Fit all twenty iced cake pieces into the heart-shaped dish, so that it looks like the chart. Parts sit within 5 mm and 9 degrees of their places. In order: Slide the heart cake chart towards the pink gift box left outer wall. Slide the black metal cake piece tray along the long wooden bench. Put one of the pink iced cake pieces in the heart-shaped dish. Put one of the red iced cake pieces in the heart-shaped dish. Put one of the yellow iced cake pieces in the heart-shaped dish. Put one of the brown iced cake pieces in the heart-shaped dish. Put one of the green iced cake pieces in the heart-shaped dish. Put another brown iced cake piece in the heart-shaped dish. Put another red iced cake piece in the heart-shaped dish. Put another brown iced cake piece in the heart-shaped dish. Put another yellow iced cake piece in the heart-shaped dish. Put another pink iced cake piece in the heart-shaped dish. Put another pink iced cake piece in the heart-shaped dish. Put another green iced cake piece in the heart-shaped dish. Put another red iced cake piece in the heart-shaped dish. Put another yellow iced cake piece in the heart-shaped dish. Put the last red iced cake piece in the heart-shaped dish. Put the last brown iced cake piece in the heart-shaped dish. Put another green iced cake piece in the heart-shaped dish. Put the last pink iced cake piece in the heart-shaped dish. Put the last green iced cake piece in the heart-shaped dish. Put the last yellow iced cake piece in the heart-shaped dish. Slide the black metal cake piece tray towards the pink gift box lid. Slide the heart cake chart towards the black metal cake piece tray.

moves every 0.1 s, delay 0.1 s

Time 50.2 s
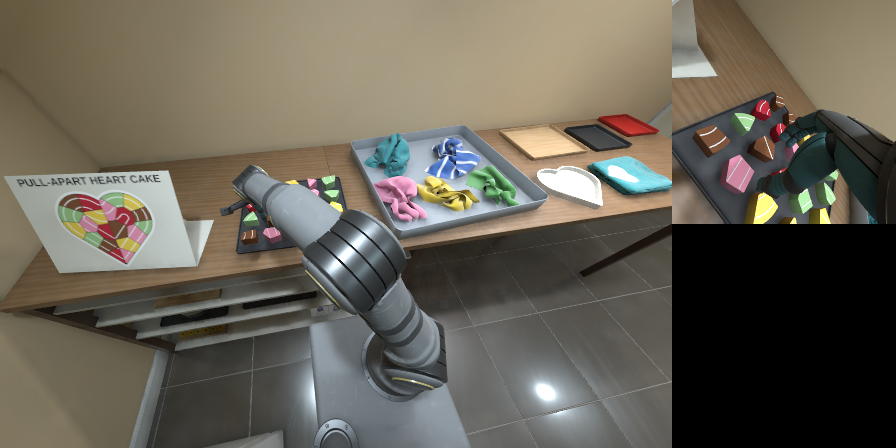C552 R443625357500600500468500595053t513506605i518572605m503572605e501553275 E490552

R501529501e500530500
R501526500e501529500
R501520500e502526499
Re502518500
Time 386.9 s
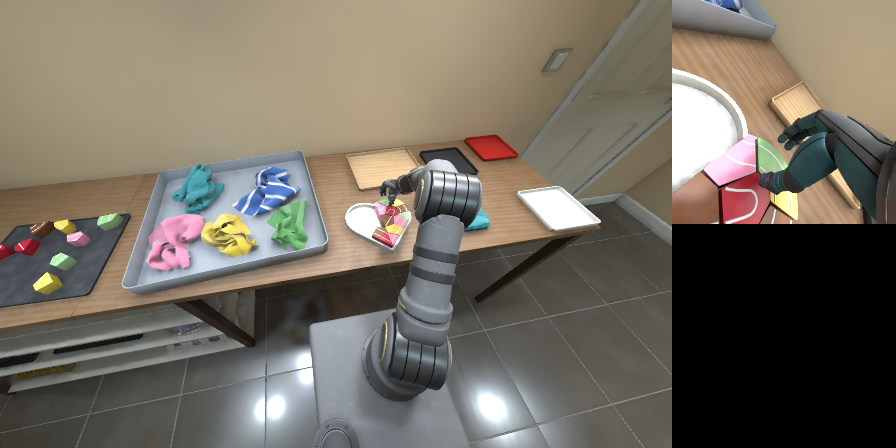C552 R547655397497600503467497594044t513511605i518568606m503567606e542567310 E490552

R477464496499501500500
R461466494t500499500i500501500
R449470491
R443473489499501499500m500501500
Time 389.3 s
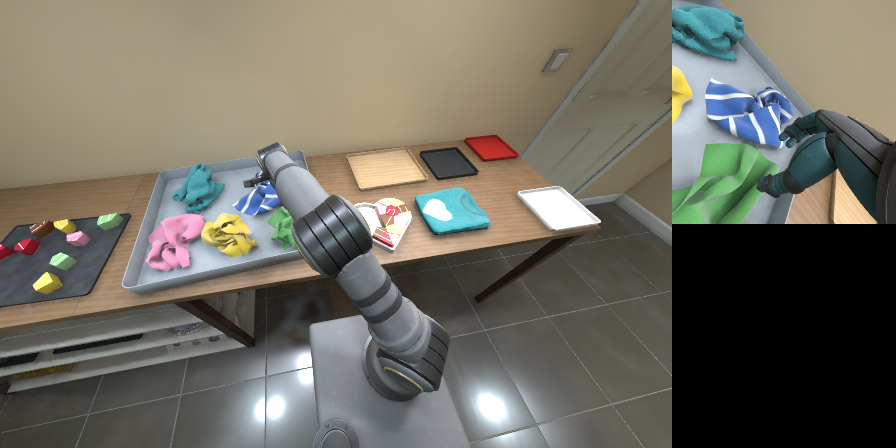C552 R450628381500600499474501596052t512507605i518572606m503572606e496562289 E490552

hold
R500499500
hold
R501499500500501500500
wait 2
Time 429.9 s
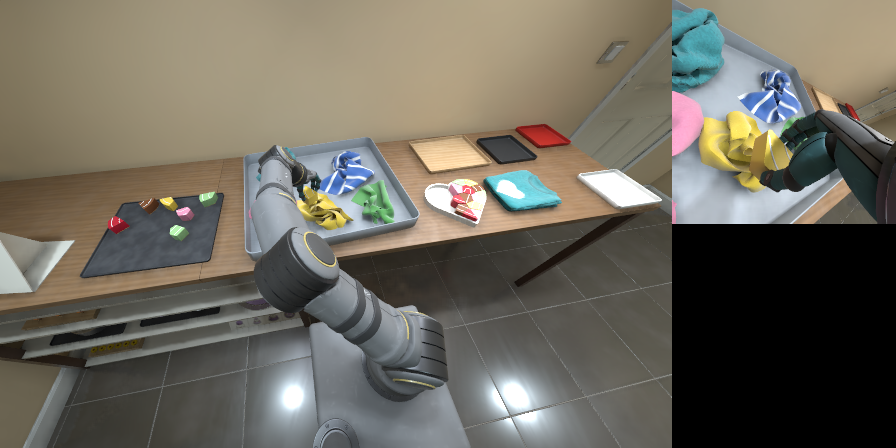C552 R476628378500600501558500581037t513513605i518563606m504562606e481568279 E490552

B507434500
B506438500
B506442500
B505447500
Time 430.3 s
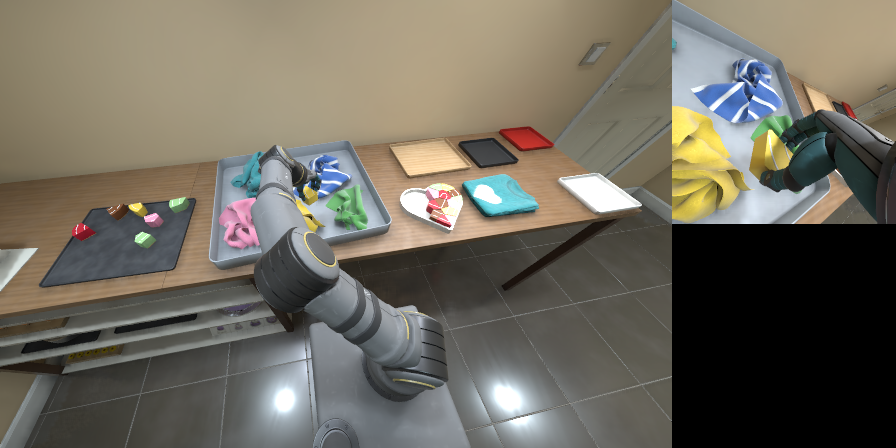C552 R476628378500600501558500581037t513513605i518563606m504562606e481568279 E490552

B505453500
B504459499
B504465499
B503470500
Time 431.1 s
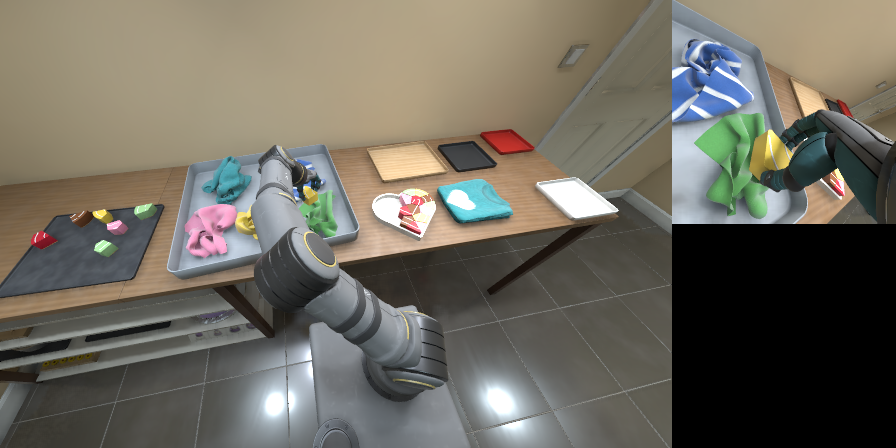C552 R476628378500600501558500581037t513513605i518563606m504562606e483568280 E490552

hold
hold
hold
hold
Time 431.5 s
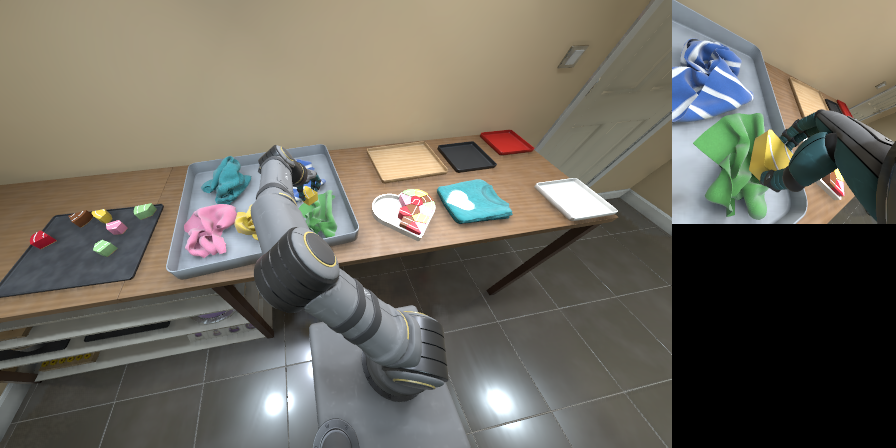C552 R476628378500600501558500581037t513513605i518563606m504562606e484568280 E490552

R506500502500498500500
R512500503500496500500
R524500506500492500500
R536501509500488500500
R548501512500484500500
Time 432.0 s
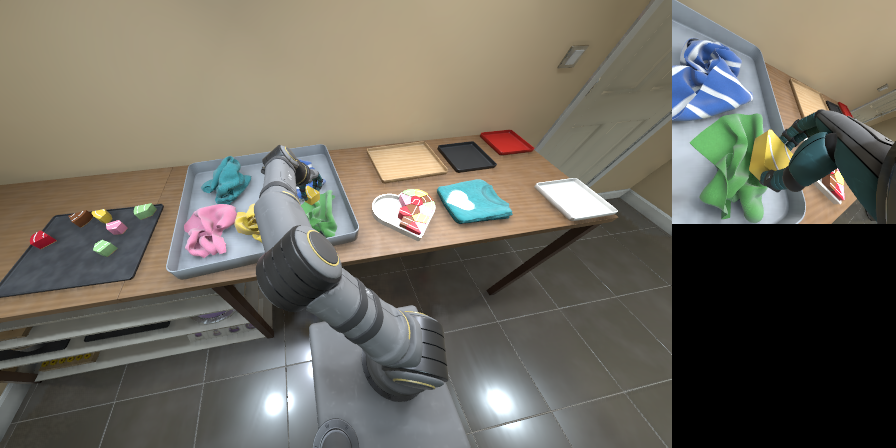C552 R478628378500600501556500583037t513513605i518563606m504562606e486566280 E490552

R557502513500482500500
R562502514500480500500
R564502515500479500500
R565503516500478500500
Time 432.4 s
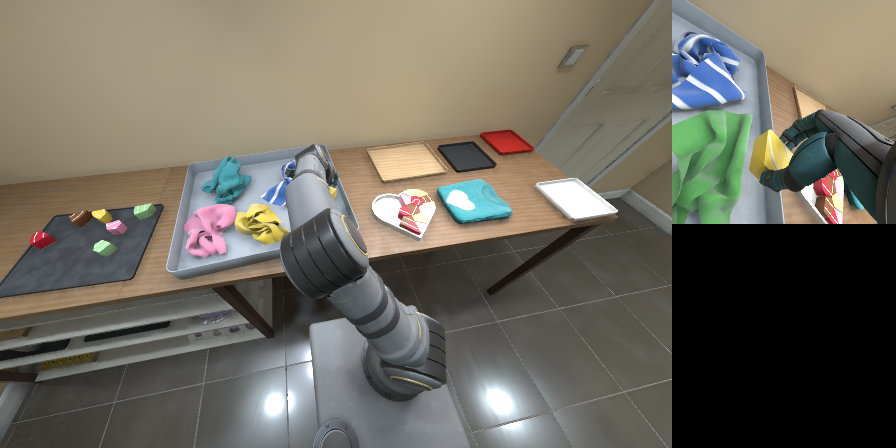C552 R494629382500600500540500592037t513513605i518563606m504562606e495559282 E490552

R565503516500478500500
R565503516500478500500
R566501516501479500500
R566500516501479500500
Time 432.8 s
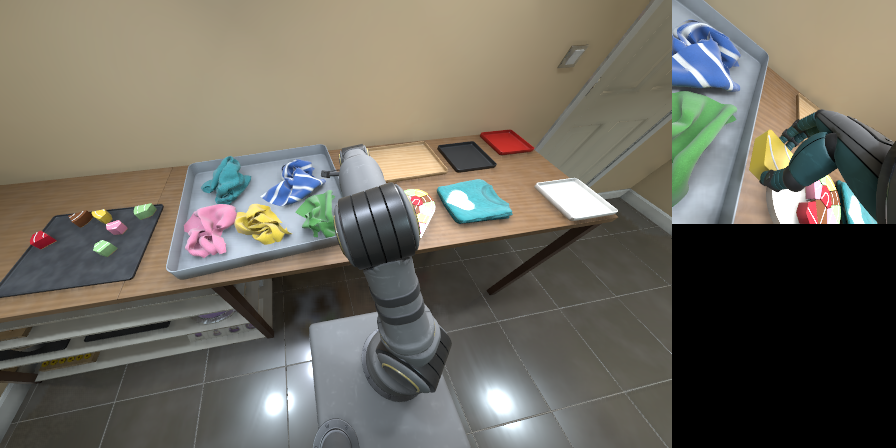C552 R513630386500600499518501598037t513513605i518563606m504562606e511554288 E490552

R566500516501479500500
R566500516501478500500
R566502516500478500500
R566503516501478501500
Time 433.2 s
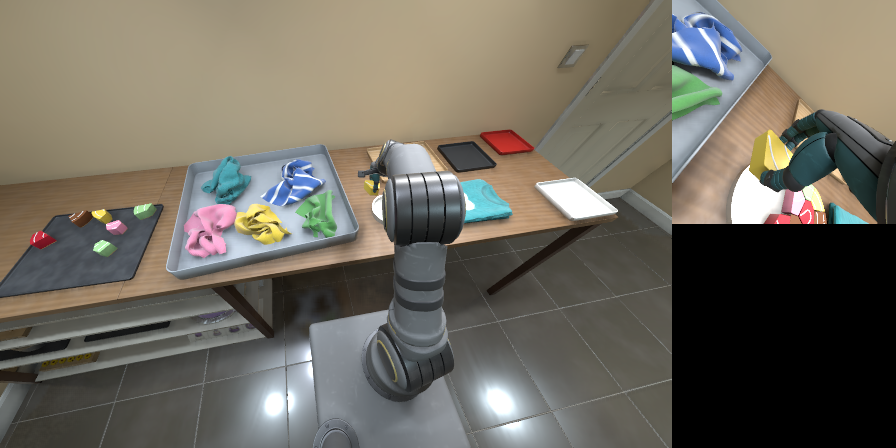C552 R533631391500600499496501600037t513513605i518563606m504562606e525554294 E490552

R564508515501479501500e536521529
R555520513501482501500
R543535510501485501500
R527545506
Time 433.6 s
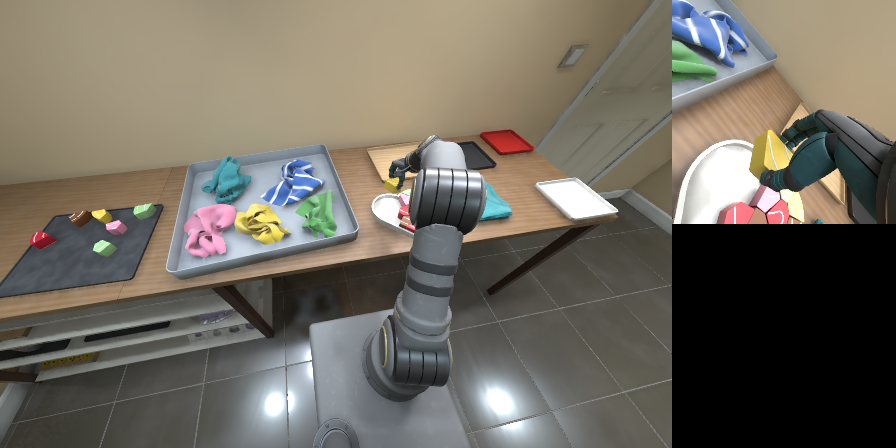C552 R552633395499600500474500596037t513513605i518563606m504562606e536559302 E490552

R515548503
R506540501
R502529499
R500517499
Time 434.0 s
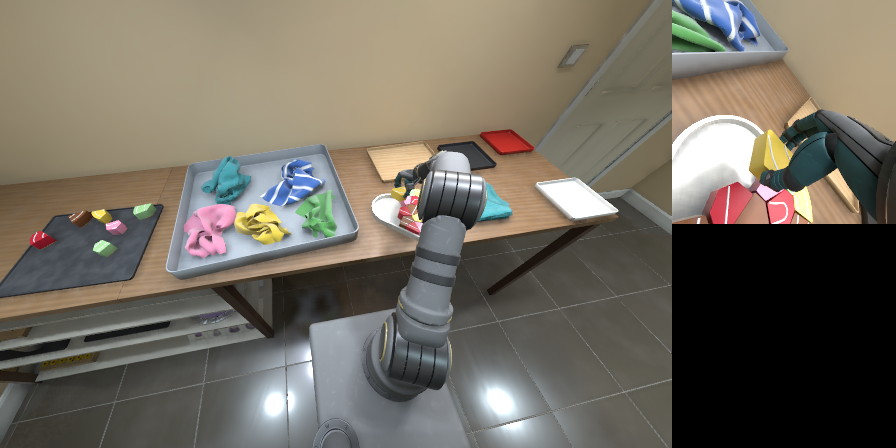C552 R559646397498600500466500594037t513513605i518563606m504562606e543566309 E490552

hold
hold
hold
hold
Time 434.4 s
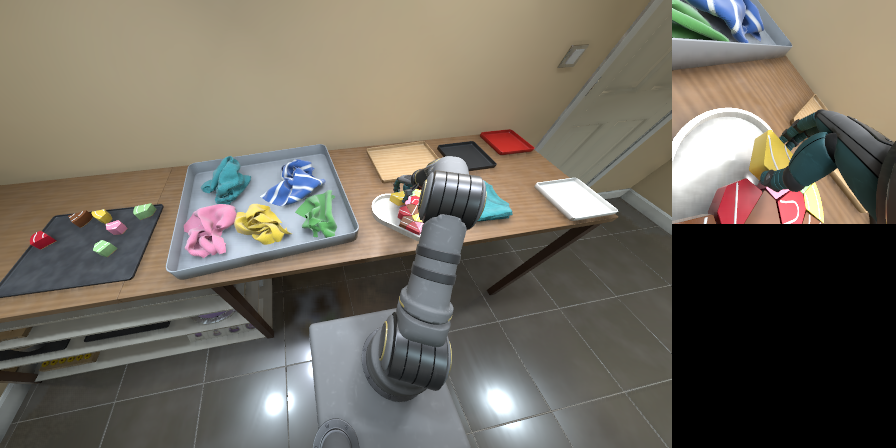C552 R559650396499600500466499594037t513513605i518563606m504562606e544567310 E490552

hold
R501500500
R501501500501499500500
R501502501501498500500
R500504501
R500505501500498499500
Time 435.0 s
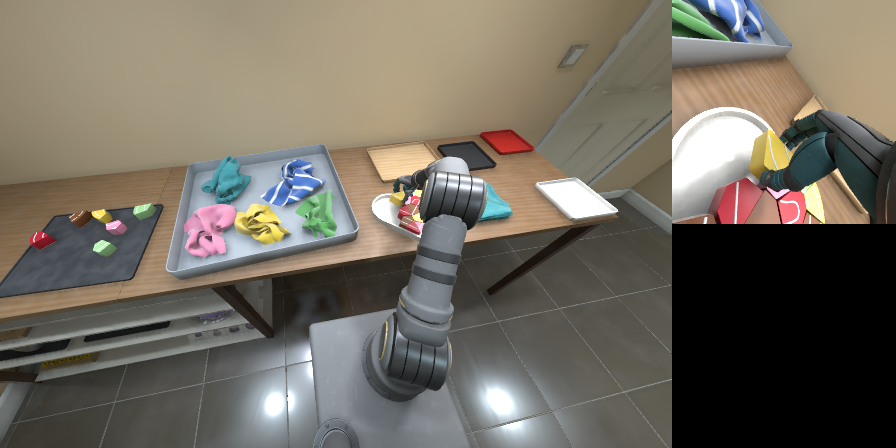C552 R559651396499600501465499594037t513513605i518563606m504562606e544567310 E490552

R500506501
R500506501
R500507501
R500507500
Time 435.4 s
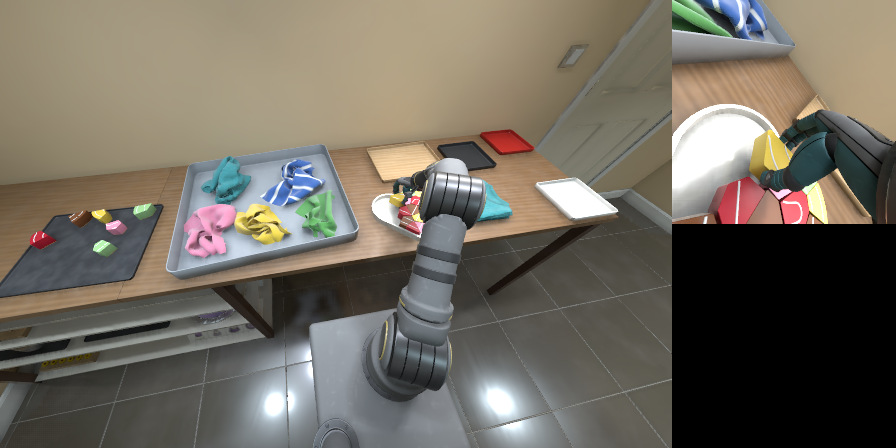C552 R559653397499600501464499593037t513513605i518563606m504562606e544568310 E490552

R500507500
R500507499
R501506499
R502505498
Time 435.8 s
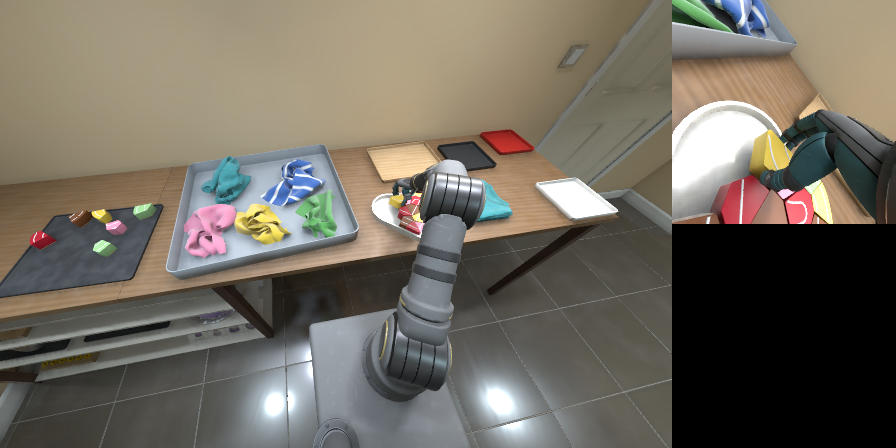C552 R559655397499600501464499593037t513513605i518563606m504562606e545569311 E490552

R503503498
R503502498
hold
hold
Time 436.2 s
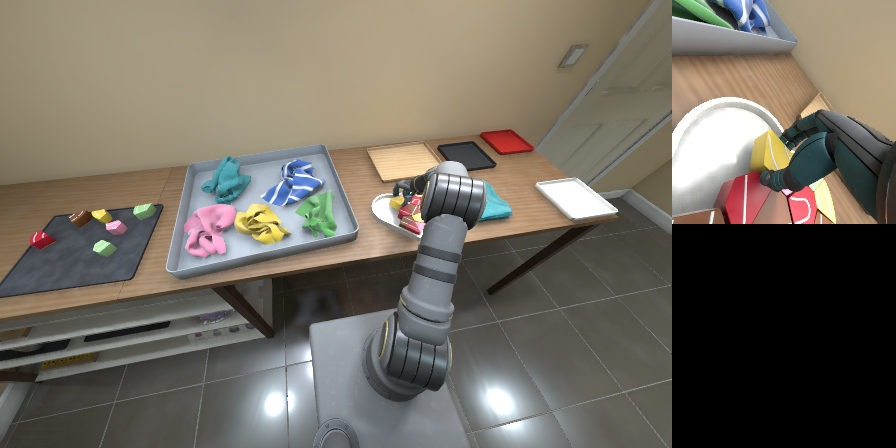C552 R560656396499600501464499593037t513513605i518563606m504562606e546570311 E490552

hold
Rt500505499i500498500
Rt500502500i500499500m500499500
Rt500499500i500501500m500501500
Rt500499500i500501500m500502500
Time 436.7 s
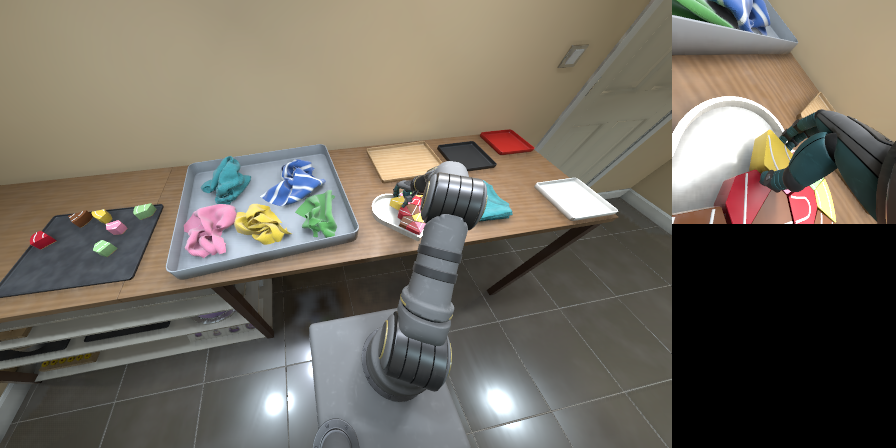C552 R560656396499600501464499593037t513513605i518563606m504563606e546570311 E490552

Rt500498500i500502500m500502500
Rt500497500i500503500m500503500
Ri500503500m500503500
Rt500500499m500503500
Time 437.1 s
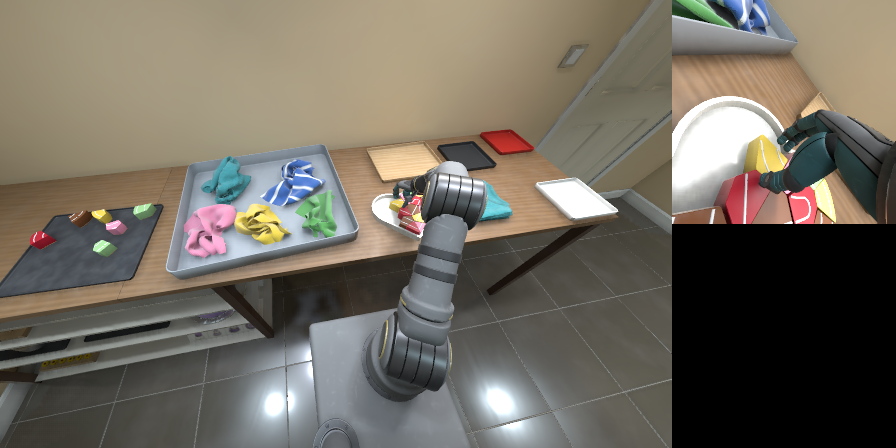C552 R560656396499600501464499593042t513511605i518566606m504565606e546570311 E490552

Rt500501500
Rm500500499
Rt500501500
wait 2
R500495500
R500488499
R496476499500499500500
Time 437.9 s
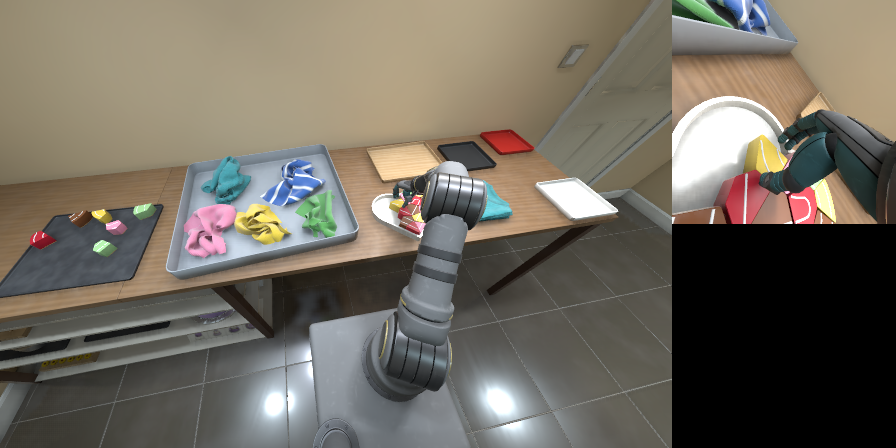C552 R560656396499600501464499593043t513511604i518567606m504567605e546569311 E490552

R490467497500498500500t500499500m500501500
R474465494500496500500
R458469489500494500500i500501500m500501500
R446474485500493500500
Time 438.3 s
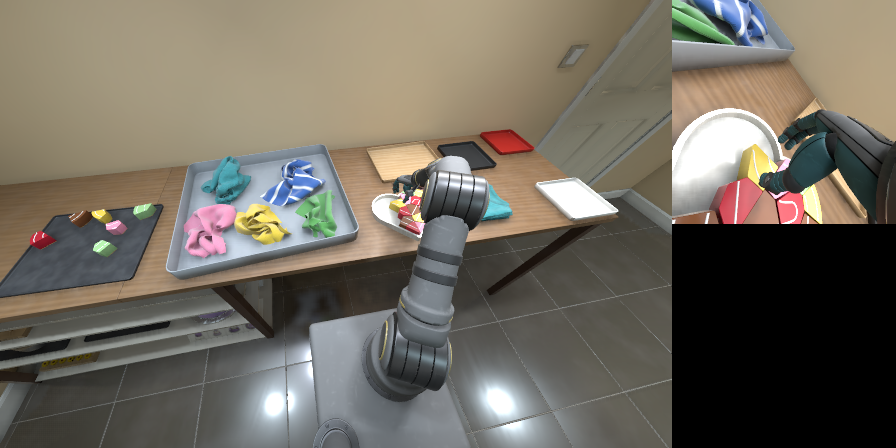C552 R557648395499600501462499593044t513511604i518567606m504568605e543566308 E490552

R439478484499492500500t500499500i500501500m500501500
R437480483499492500500
R436481483499491500500t500499500i500501500m500501500
R436482483499491500500t500499500
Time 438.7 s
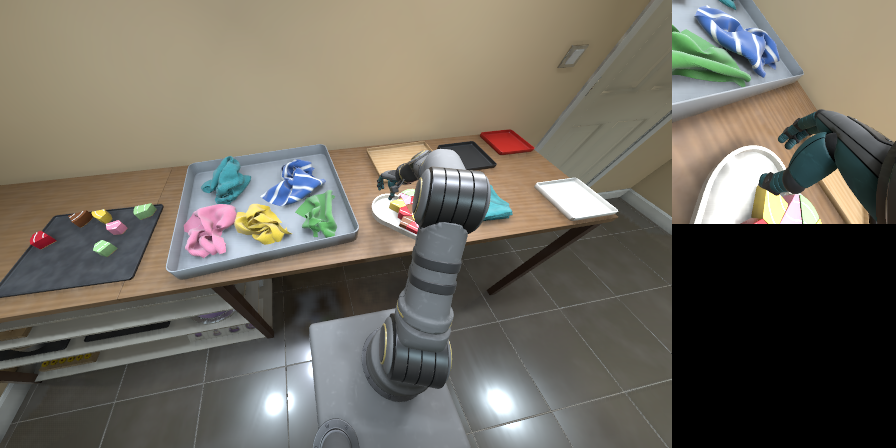C552 R540641391500600501455499589046t513510604i518568606m504568605e537559302 E490552

R436482483500491500500t500498500i500502500m500501500
R437482483499492500500
R437481483499492500500m500502500
R438481483499492500500
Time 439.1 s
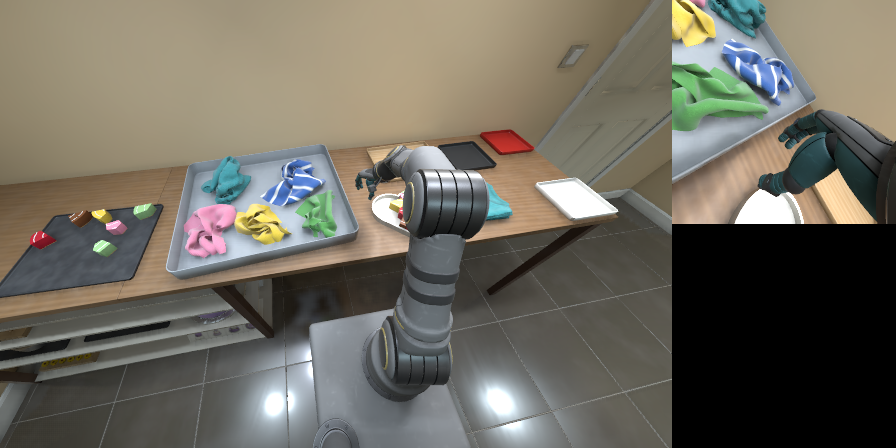C552 R520635386500600500447500585048t513509604i518570606m504569605e531554295 E490552

R437482483500491500500t500499500i500501500
R436484483500491501500
R435487483500491501500t500499500m500501500
R434491482500491500500
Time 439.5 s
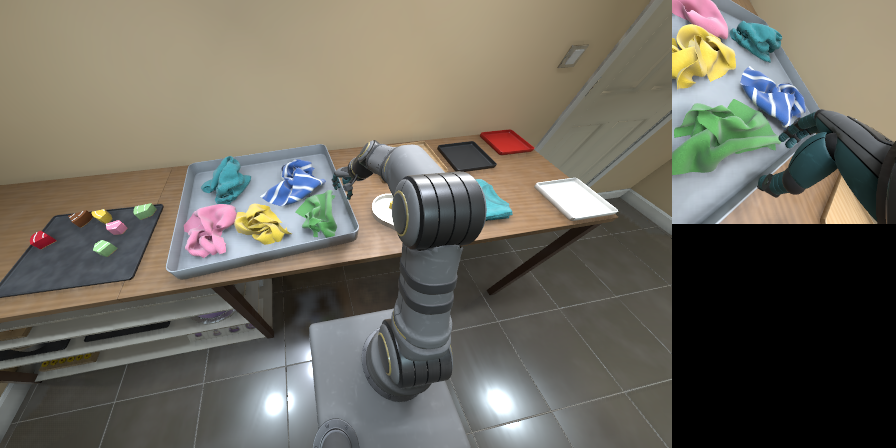C552 R501630381500600500440500580050t512508604i518571606m504571605e526552291 E490552

R434494482500491500500t500499500i500501500m500501500
R434497482500491500500t500499500
R434499482500491500500t500498500i500502500m500501500
R434500482500491501500
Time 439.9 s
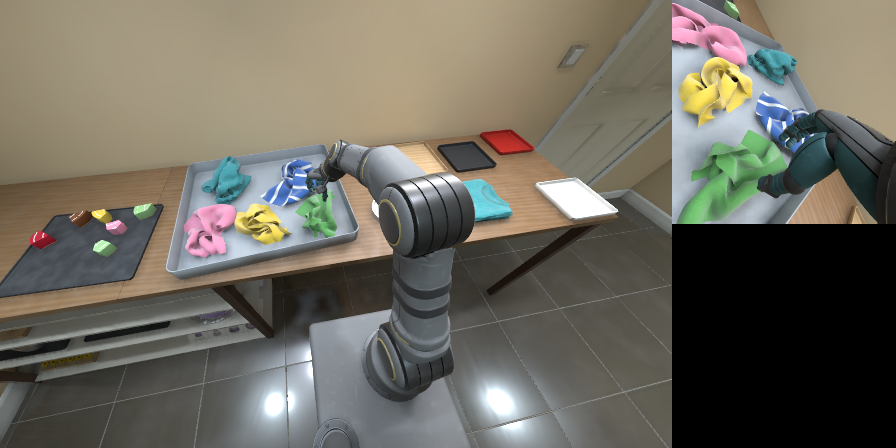C552 R481627376500600500433500574052t512507604i518572606m504572605e522552289 E490552

R435499482500491501500m500501500
R435499482500491501500e475507504
R435499482500492500500t500499500m500502500
R434499483500492500500
